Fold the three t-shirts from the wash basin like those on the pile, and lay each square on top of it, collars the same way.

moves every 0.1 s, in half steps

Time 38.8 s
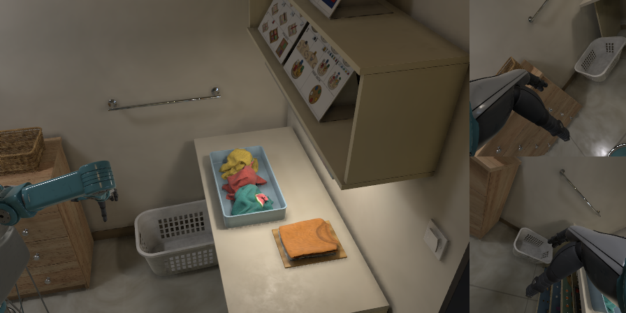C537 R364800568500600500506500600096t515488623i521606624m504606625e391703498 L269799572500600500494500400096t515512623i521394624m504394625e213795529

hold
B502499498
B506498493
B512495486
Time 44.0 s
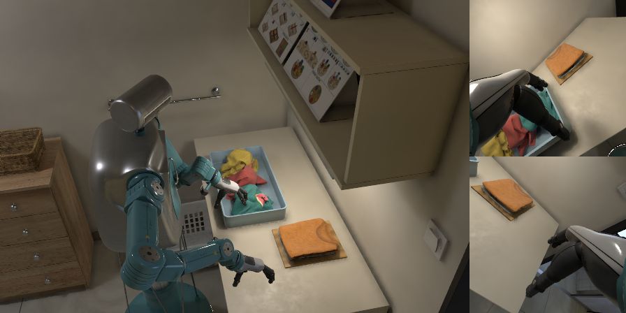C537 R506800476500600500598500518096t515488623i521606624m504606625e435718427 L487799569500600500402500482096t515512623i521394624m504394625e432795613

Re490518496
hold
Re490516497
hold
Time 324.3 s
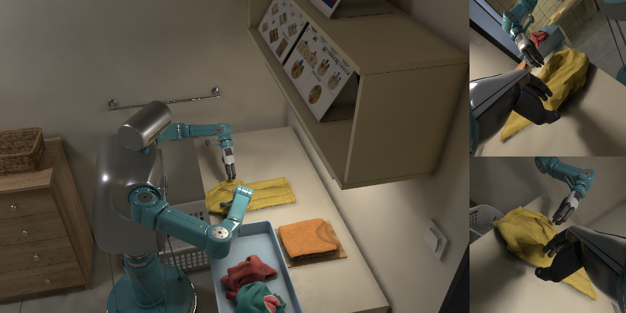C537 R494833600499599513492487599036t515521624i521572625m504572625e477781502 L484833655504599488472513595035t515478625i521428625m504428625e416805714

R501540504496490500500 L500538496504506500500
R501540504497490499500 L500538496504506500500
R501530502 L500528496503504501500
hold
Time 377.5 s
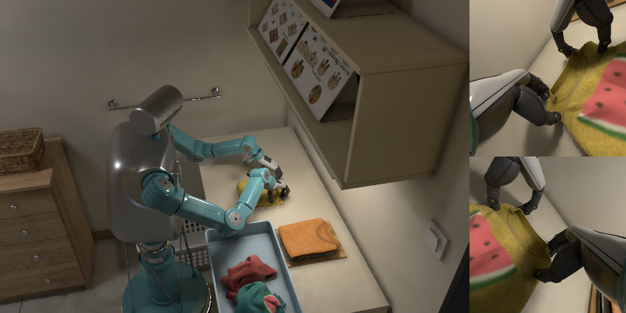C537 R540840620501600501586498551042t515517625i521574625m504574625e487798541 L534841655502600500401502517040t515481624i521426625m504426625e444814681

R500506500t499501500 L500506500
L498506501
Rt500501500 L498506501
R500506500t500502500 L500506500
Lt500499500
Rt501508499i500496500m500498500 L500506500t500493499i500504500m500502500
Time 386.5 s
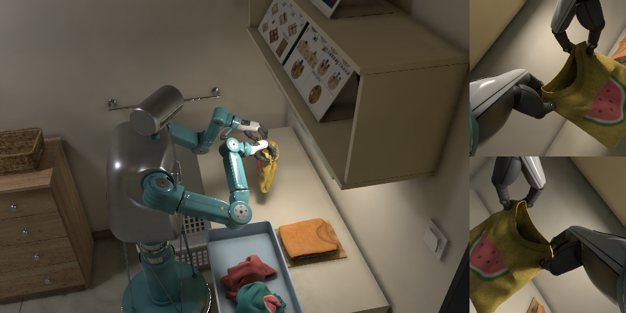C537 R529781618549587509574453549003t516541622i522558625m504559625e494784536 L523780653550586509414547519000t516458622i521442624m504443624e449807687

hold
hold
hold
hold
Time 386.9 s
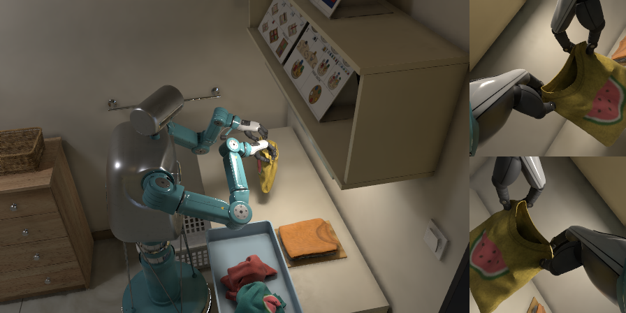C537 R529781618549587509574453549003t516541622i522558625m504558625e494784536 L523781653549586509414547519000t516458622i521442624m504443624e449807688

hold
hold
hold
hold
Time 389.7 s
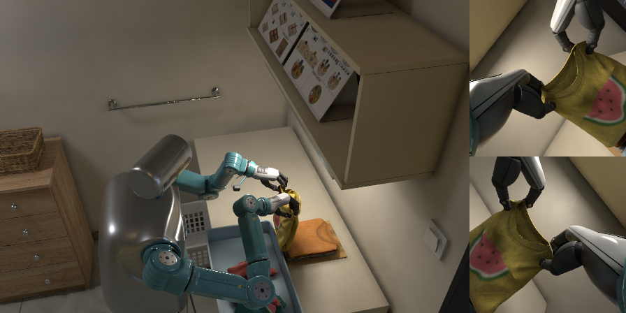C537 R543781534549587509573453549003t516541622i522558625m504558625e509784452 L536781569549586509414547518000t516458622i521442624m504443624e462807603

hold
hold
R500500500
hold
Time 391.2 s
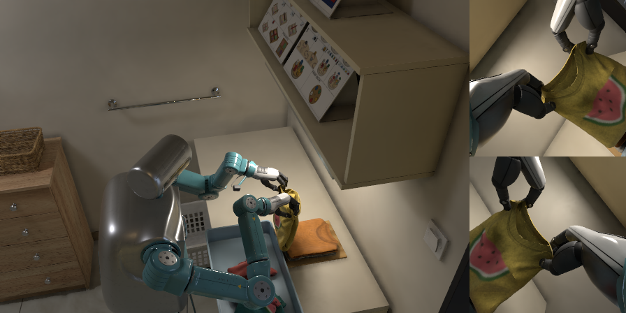C537 R543781534549587509574453549003t516541622i522558625m504558625e509784452 L536781569549586509414547518000t516458622i521442624m504443624e462807603

R516510508500500504500 L517512504500500504500
R522514511 L522514506500500504500
R522516511500502504500 L522516506500502504500
R520522507499502507500 L520522507499500507500
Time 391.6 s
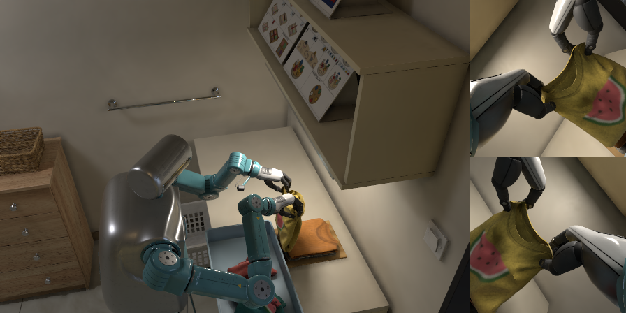C537 R547784535546588509575456549003t516541622i522558625m504558625e508784453 L540784570546588509412544519000t516458622i521442624m504443624e463806603

R520524507499500507500 L519526505499500507500
R524526506499500509500 L521528504497500510500
R524526506499500509500 L522528506497500510500
R531524507497500510500 L529522508499500509500
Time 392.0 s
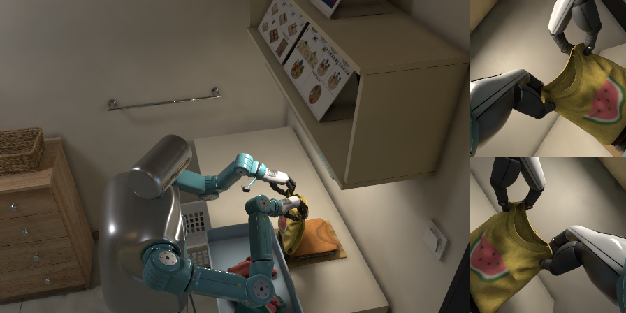C537 R551789537541591508578461549003t516541623i522558625m504558625e508785454 L545789571540591507410539518000t516458622i521442624m504443624e463806602

R535522507497498510500 L535520507499500509500
R540518508499500509500 L540520508497500510500
R541516505499500509500i499491497 L540518508497500508500
R537516507499500509500 L537516507499500507500
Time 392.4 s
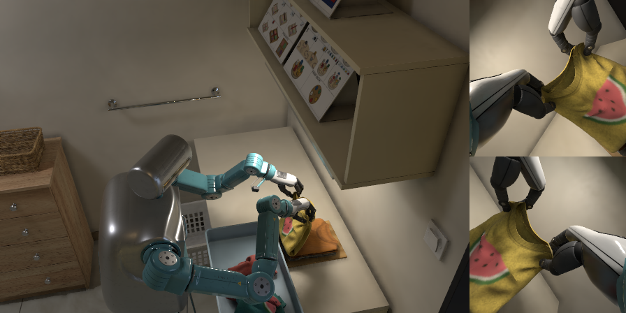C537 R558793538535593506580467550003t516540623i522558625m504558625e508784457 L551793572535594506407533518000t516458622i521442624m504443624e466804601

R533518506499500507500t501512496 L533516506499500507500
R530520505499500507500 L530518505499500507500
R528520506499500507500i499491497 L528520506499500507500
R530520505499500507500i499490497m500495498 L528520506499500507500
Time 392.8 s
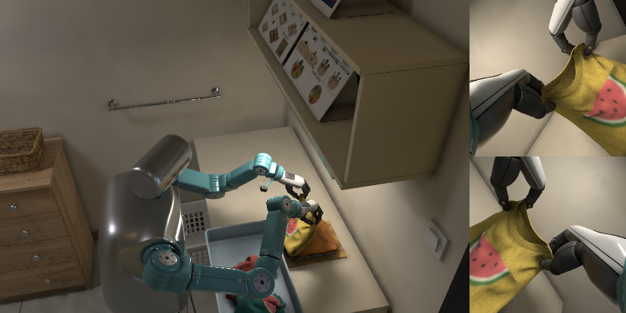C537 R566798539528596505582473550003t516540623i521558625m504558625e509783460 L559798574529596505405527517000t516458622i521442624m504443624e470802599

R530520505499500507500 L528522506499500507500
R526522505500500506500t501513495i499490496 L526522507499500507500
R523524504500500506500 L524524506499500507500
R521526504499500507500m500495498 L521524504499500507500
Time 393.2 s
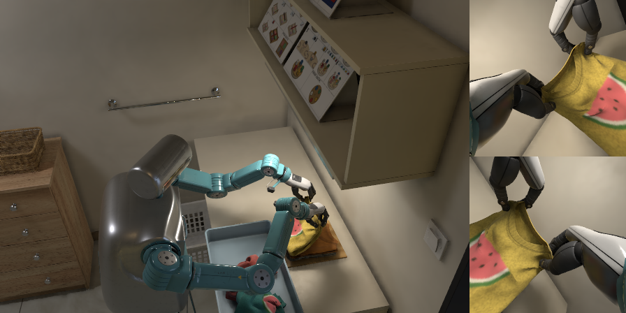C537 R571802540523597504584478550003t516540623i521558625m504558625e509782463 L564802575523597504404522517000t516458622i521442624m504443624e472799598

R521526504499500507500 L520526503499500507500
R523528504499500507500 L523528504499500507500
R521530504499500509500 L523530504499500509500
R520534503499500509500 L520534503499500509500
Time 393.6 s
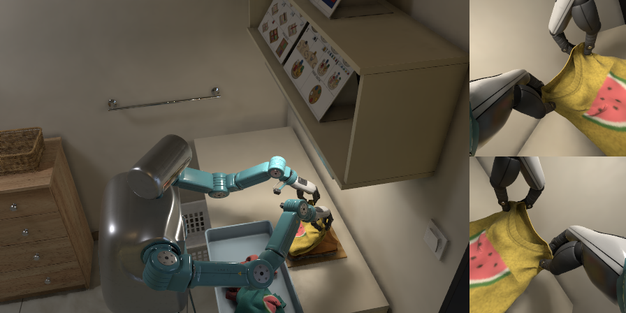C537 R575808541517598503585483551003t516540623i520558625m504558625e508781467 L568808575517598503403517517000t516458622i521442624m504443624e475797596

R518538501498500512500 L518540501497500510500e512486497
R516542502498500512500 L519544503498500512500e512480504
R514540503497500510500 L518540508497500510500
R510526503498500505500 L510526504499500507500
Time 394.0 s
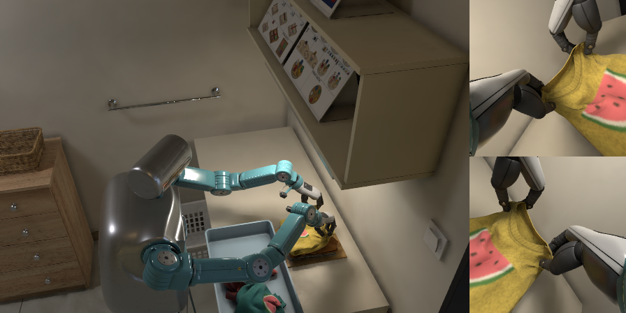C537 R578816542510599502586490551003t516540623i520558625m504558625e508780472 L572816576510599502402510517000t516458622i521443624m504443624e477794595

hold
L499500498
hold
hold
hold
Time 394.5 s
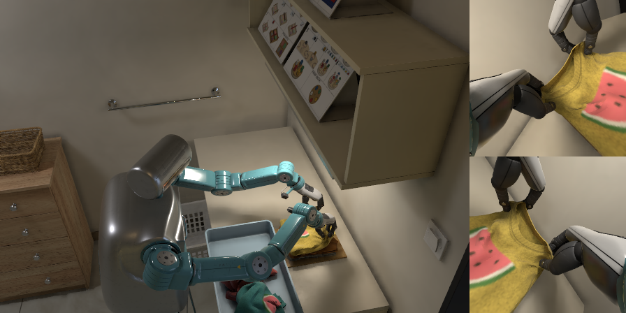C537 R579818542509600501586492551003t516540623i520558625m504558625e507779473 L572818576508600502402508517000t516458622i521443624m504443624e478793595

L500500500
R500502500 L500502500
R502508499501500502500e503492501 L503506501
R503512501500500504500 L503510501499500503500
R503512501 L503512501
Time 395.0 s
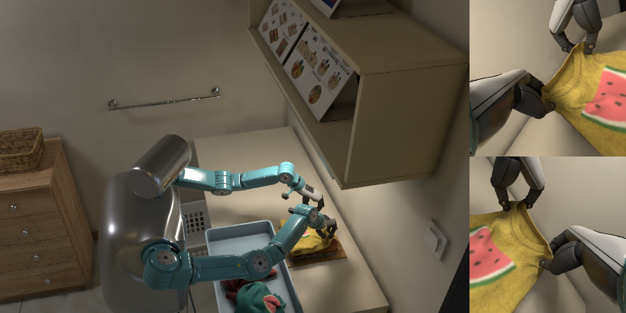C537 R579820542507600501586493551003t516540623i520558625m504558625e507778474 L573820576507600501402507517000t516458622i521443624m504443624e478793594

R501512502499500503500 L503510501499500503500
R501512502e501494504 L503510501
R503510503501500502500 L502510499499500503500
R504510500499500503500 L502510499
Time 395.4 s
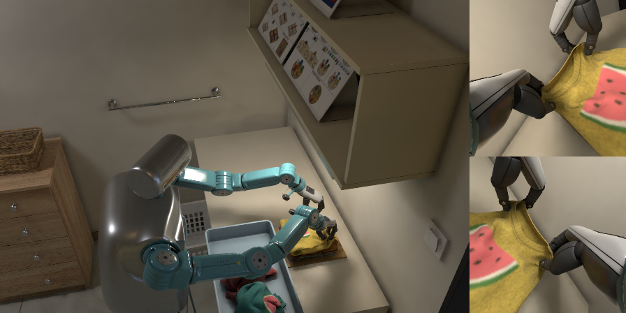C537 R580822542506600501586495551003t516540623i520558625m504558625e507777475 L573822576506600501402505517000t516458622i521443624m504443624e478793594

R501512502500500504500 L503510501499498503500
R503512501 L503510501
R503512503499500503500 L503512501501500502500
R503512503499500503500e502490510 L501512502501500504500
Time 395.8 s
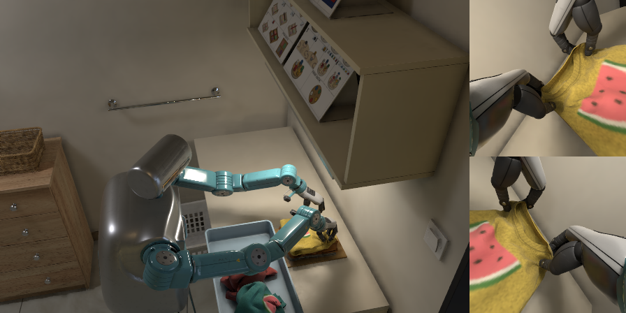C537 R580824543503600500586497551003t516540623i520558625m504558625e507776478 L574824576504600501401504516000t516458622i521443624m504443624e479792593

R503512501 L501510502500500504500
R504512499501500502500 L502512499
R502512499500500504500 L502510499499500503500
R500512500500500504500 L501512502
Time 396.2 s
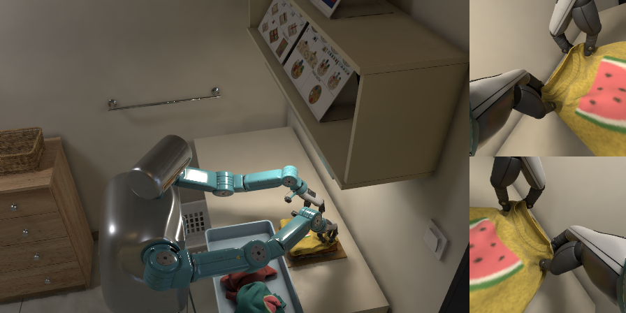C537 R581827543501600500586499551003t516540623i520558625m504558625e507775480 L574826577502600500401502516000t516458622i521443624m504443624e480792592

R501512502500500504500 L503512501499500503500
L502510499
hold
R500500500 L500500500
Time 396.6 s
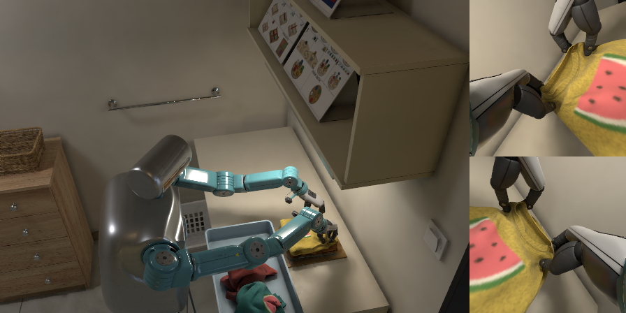C537 R581828543500600500586500551003t516540623i520558625m504558625e506774482 L574828577501600500401501516000t516458622i521443624m504443624e480792591

hold
R500502500 L501500502
hold
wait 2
R504502500500500496500 L504500500499500498500m500503499
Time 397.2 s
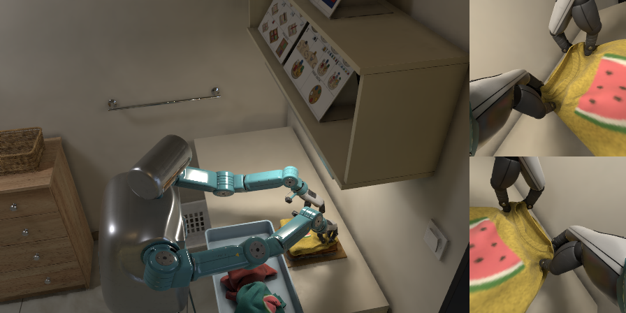C537 R581828543500600500586500551003t516540623i520558625m504558625e506774482 L574828577501600500401501516000t516458622i521443624m504443624e480792592

R507500501502500495500t501508497i500493498m501497499 L509500501500500496500t500495498i500505498m500501499
R509500501504500494500t500497500i500501500m500503500 L512500502500502494500t500505501i500498500m500496501
R510500503504500494500t499494501i501503500m500503500 L513500501500502494500t499510502i501496501m500495501
R510502503503500492500t499487501i500509500m500509500e503498492 L512498502500500494500t499516502i500489501m500490501
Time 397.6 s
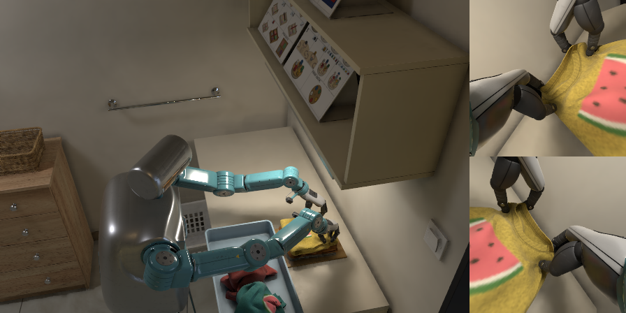C537 R583827543504600503586495551009t515536624i521560625m504560625e506775481 L576827577505600499402505517010t516464623i521440625m504439625e480792591

R510500503503500492500t499491501i501505500m500503500 L511498500499500492500t499511502i500495501m500495501
R512500502504500494500t500488500i500507500m500507500 L512498502499500492500t500511501i500492501m500493501
R512500502504500494500t500484500i500509500m500509500 L513498501500500494500t500510500i500491500m500491500
R514496503503500492500t499481499i500510500m500511500e504496494 L513496501499500492500i500491500m500491500
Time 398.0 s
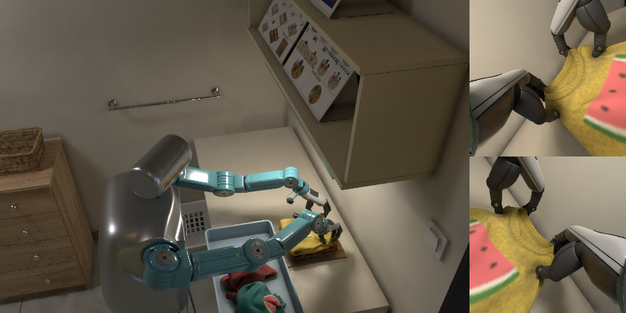C537 R585827544509599505586489550033t516522624i521570625m504570625e506774481 L579827577510599499402510517034t515478624i521429626m504429626e480791591

R515494500504500490500t499484499 L514494503498500490500
R515492500506500489500t499488499 L513494506497500488500i500497500
R513492501507498491500t499494500 L515490505497500488500
R513492501505498491500t499499501 L512490504498500490500
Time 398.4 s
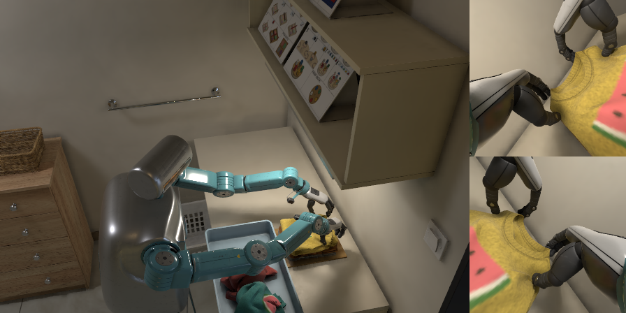C537 R588825544516598509584481550052t515508623i521575625m504575625e508774478 L582825578518598497403518516042t515481624i521425625m504425626e480793592

R513488501507500491500t499502501e503496490 L512486504497500488500
R510480498506496489500t499505501 L509480505497504488500
R506472493508492488500t500506501 L503474507498508486500
R500470489508490488500t500507500 L497470510498510486500
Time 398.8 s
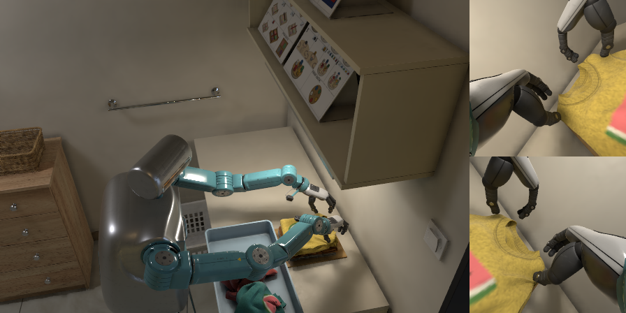C537 R590821544523596515581472552047t515513624i521575625m504575625e509774473 L584820579527596495406528520042t515481624i521425625m504425626e479793593

R496470484508492488500t501506500 L491468515497510486500
R488464475507496491500 L480466519496512491500
R479462463504500494500 L471464525497512493500
R473460455502502495500t500501500 L462462528498512494500
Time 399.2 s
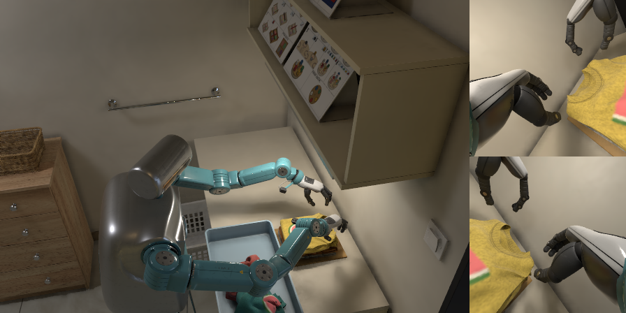C537 R587813538529594519578465553042t515518624i521575625m504575625e511776459 L580813583533594491410535526042t515481624i521425625m504425626e475795599

R472462451503502497500 L457462532498514494500
R470464452505502496500 L457462532498514494500
R470466452505502496500e495496429 L456464531498514494500
R470466452503502497500 L456464529498514494500
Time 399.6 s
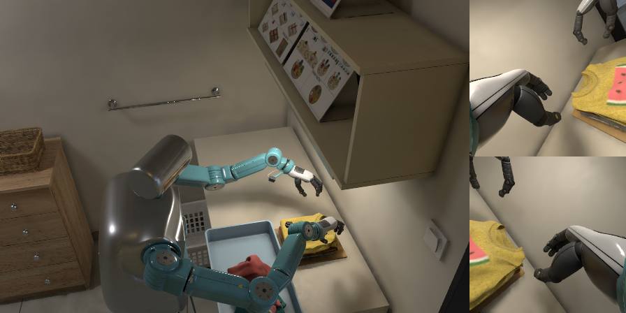C537 R582806529533592521577461550042t515518624i521575625m504575625e511776444 L572806589536592487414538534042t515481624i521425625m504425626e468797608

R471466454501502497500 L457466528497512497500
R480478471501502497500 L473478519497508499500
L490494506
hold
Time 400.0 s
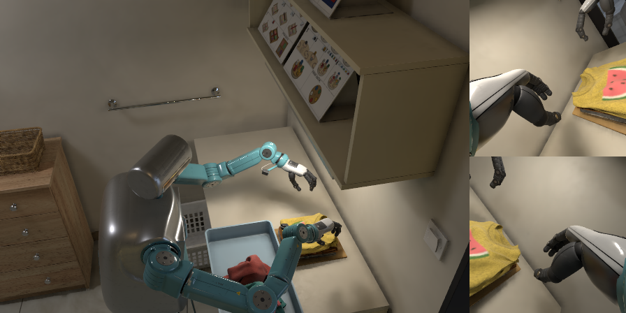C537 R578801523535591522577459549042t515518624i521575625m504575625e509776435 L566801593537592483417540538042t515481624i521425625m504425626e465797613

L500500500500500500500
hold
L500500500
R500500500 B496500500
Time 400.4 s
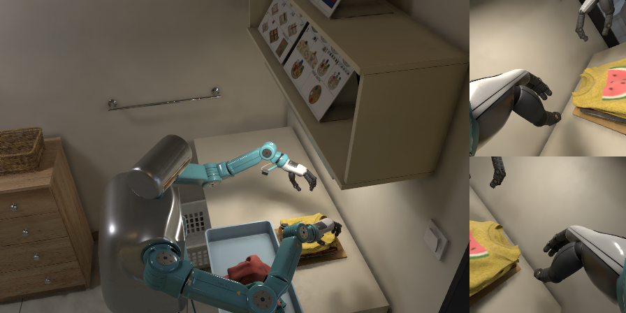C537 R578801523535591522577459549042t515518624i521575625m504575625e509776436 L566801593537591483417540538042t515481624i521425625m504425626e464797613

B484501500
B469502500
B456502500
B449502500
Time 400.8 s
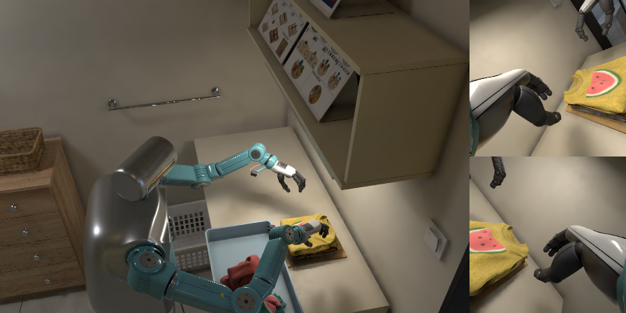C537 R566801521535591522577459549042t515518624i521575625m504575625e498776434 L554801591537592483417540538042t515481624i521425625m504425626e453797611

B449502500
B455502500
B467501500
B483501500
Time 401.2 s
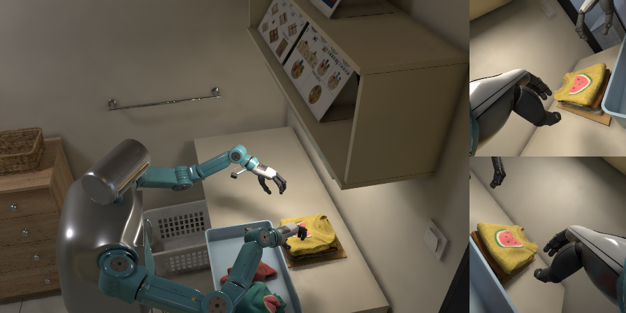C537 R546801519535591522577459549042t515518624i521575625m504575625e478776431 L534801588537591483417541538042t515481624i521425625m504425626e433797608

hold
hold
hold
hold
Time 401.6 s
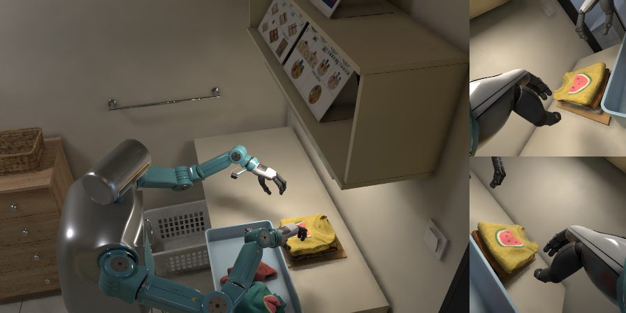C537 R546802519535591522577459549042t515518624i521575625m504575625e477776431 L534802588537592483417540538042t515481624i521425625m504425626e432797608

hold
hold
hold
hold
R481496480497494503500 L482498473502504506500
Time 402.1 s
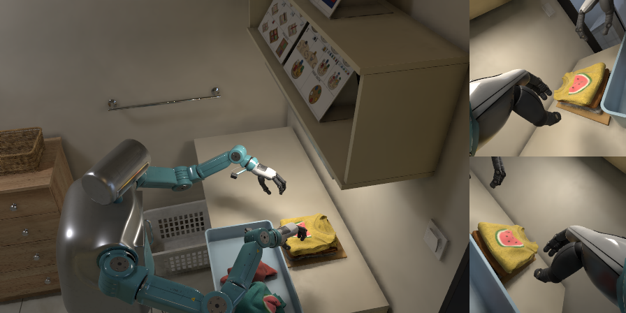C537 R546801518535591522577459549042t515518624i521575625m504575625e477776431 L533801588537591483417540538042t515481624i521425625m504425626e432797608

R465494460492488507500 L465496445506506509500
R458492450491486510500 L455494432506508510500
R457492453491486510500 L456494434506508510500
R458494454492486512500 L459498437505508513500
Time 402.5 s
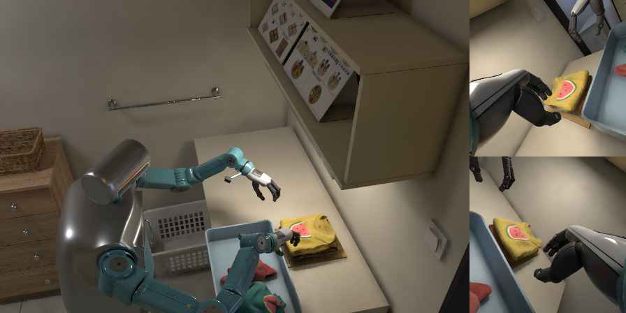C537 R537800510528594519574466558042t515518624i521575625m504575625e475772421 L525800576530594486417533544042t515481624i521425625m504425626e431799607

R458494454492484512500 L459500437505508513500
R458492454491484510500 L459496437507508512500
R456494455491486510500 L459494435506508510500
R457494457492486512500 L459494435504508511500
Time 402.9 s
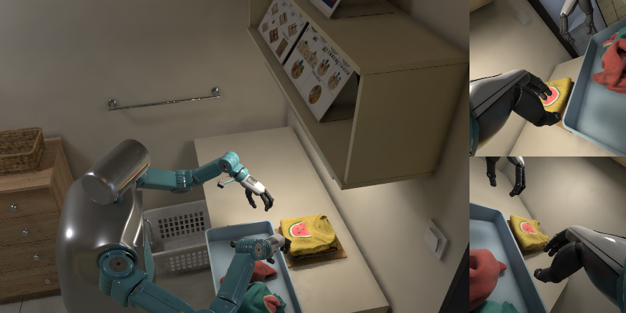C537 R528799500519597516570475567042t515518624i521575625m504575625e471769411 L516800563521597489417524550042t515481624i521425625m504425626e433799605

R457494457492486512500 L459494435505508513500
R459494456491484510500 L459494435507508512500
R463494457491486510500e479478465 L461494440506508510500
R478496472494492507500 L474498463
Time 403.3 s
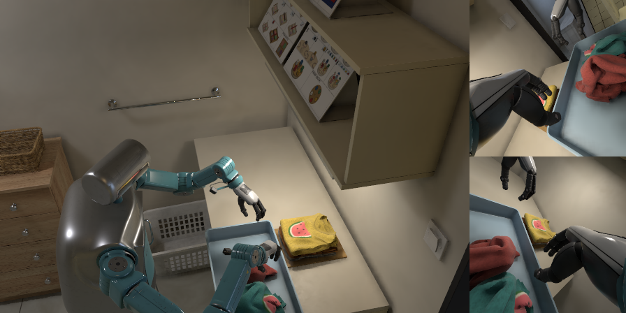C537 R520798492512599512564483575042t515518624i521575625m504575625e466765403 L508799551514599492418516555042t515481624i521425625m504425626e436799601

hold
L499500498
L500500500
hold
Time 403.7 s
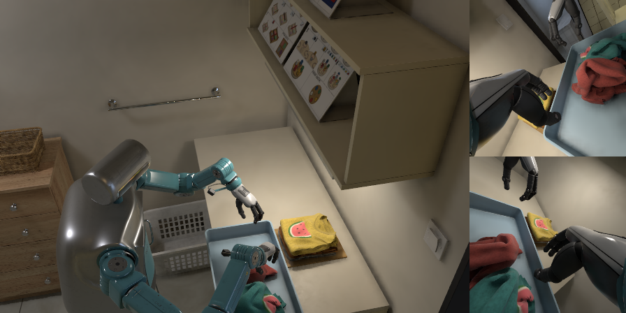C537 R518797490509599511563486576042t515518624i521575625m504575625e465764402 L506799548512599492418514556042t515481624i521425625m504425626e437799600

hold
hold
hold
R502500499
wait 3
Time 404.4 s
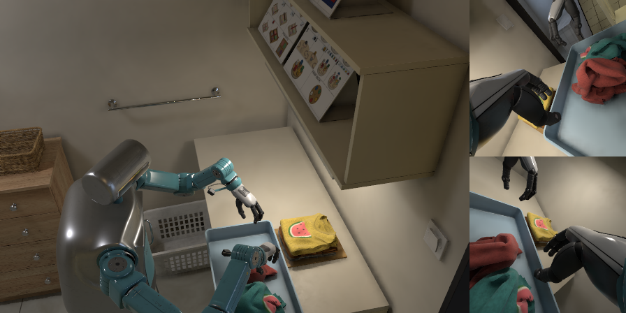C537 R518797489509599511563486576042t515518624i521575625m504575625e466764402 L506799548512599492418514556042t515481624i521425625m504425626e437799600

R499498492502500499500 L510510483501514502500
R498494486504500499500 L522520463501528504500
R499494481505502496500 L527524455501534502500
R498494479505502496500 L528526456503534501500
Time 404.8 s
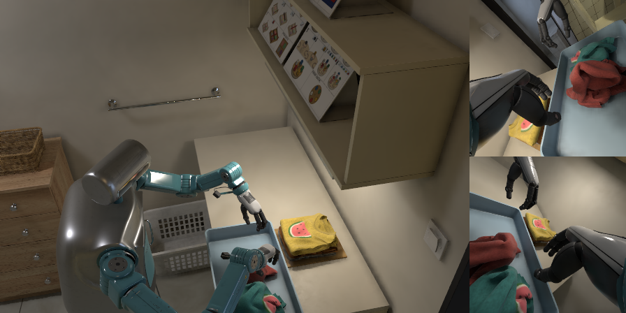C537 R518797486511599513563483576042t515518624i521575625m504575625e463764400 L510803541509599491430512570042t515481624i521425625m504425626e440798596

R498492479505502496500 L526526457503534501500
R499490481505502496500 L527526455503534501500
R499492481 L526524453501532502500
R499492481504502499500 L527524455501532502500
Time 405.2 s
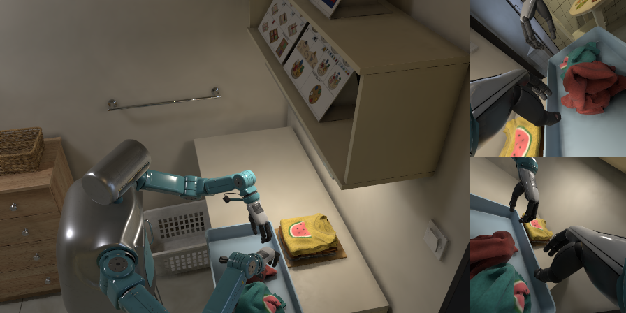C537 R518795483514598515564479574042t515518624i521575625m504575625e460764396 L515807532505599491447510584042t515481624i521425625m504425626e446794589

R500492483506502498500 L524524458503534501500
R500494483505502496500 L521526461503532501500
R500494483505502496500 L516532465503524501500
R499492481505502496500 L513538473502516499500
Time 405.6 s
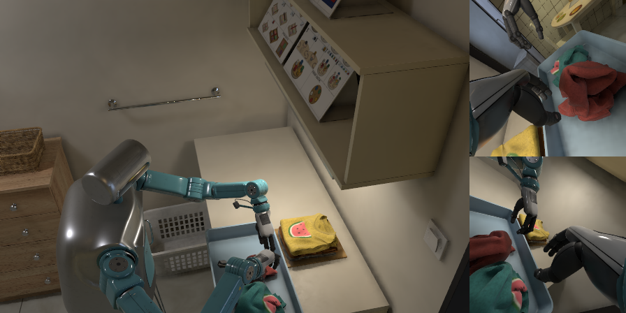C537 R518793479516597519564475572042t515518624i521575625m504575625e456763392 L519814524502600492467508594042t515481624i521425625m504425626e451789580

R498492484505504496500 L509542479502514499500
R498492484505504496500 L507542484503512501500
R498494484505504496500 L505542485504512500500
R498494486505502496500 L504540488504512500500
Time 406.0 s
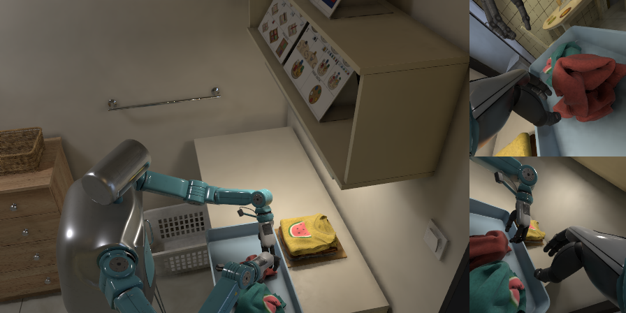C537 R518792476520596522565471570042t515518624i521575625m504575625e453763389 L520822520501600494475506597042t515481624i521425625m504425626e453788574

R497494488503502497500 L503536490e504488490
R500494489 L502532495
R499496492502502499500 L502530499502500499500e501496504
R499498492502502499500 L501530497
